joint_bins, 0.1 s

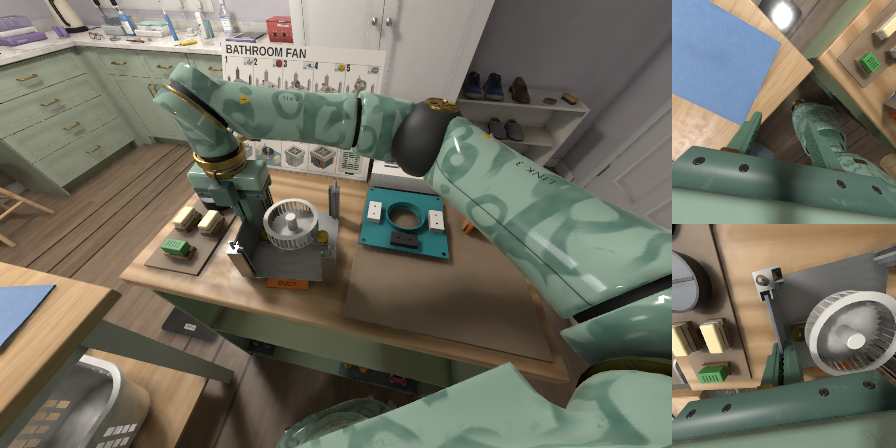R joints 101 0 -83 76 -133 119 55, 512 56 935, 0 1 -100, -34 -94 0, 3. L joints 152 78 -113 113 164 -140 91, 399 402 1072, 0 0 -100, 0 -100 0, 60. Torso joints 236. Base. Head -17 50. Camera 185 -22 1265, 61 -19 -77, -29 -96 0

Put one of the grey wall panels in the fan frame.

128 128 128 128 128 128 128 1 128 128 128 128 128 128 128 139 128 128 128 128 128 128
